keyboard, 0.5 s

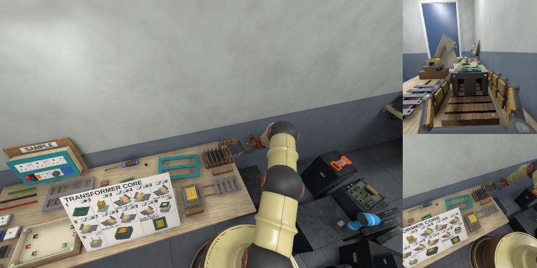R 134 834 590, -97 0 -26, -26 -1 97, 96. Base. Camera 1671, 0 75 66, 100 0 0

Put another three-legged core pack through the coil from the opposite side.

> a9 r62 s37 i1 l3 x5
